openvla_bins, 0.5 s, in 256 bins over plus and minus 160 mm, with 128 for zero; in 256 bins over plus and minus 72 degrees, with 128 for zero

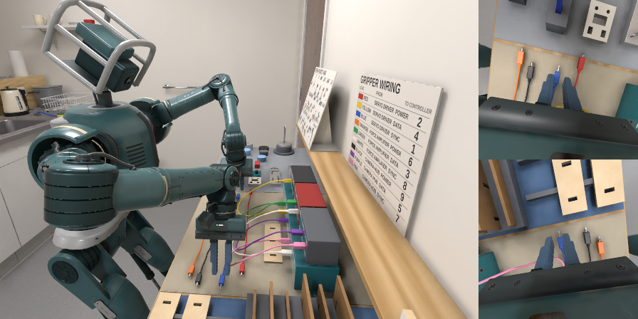R -41 249 620, -1 100 3, -100 -2 8, 18. L -4 100 1005, 5 75 65, 100 2 -10, 18. Base. Camera 506, -1 -93 -36

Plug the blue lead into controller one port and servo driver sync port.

128 147 139 128 130 129 41 127 147 135 128 126 127 41 128 128 128
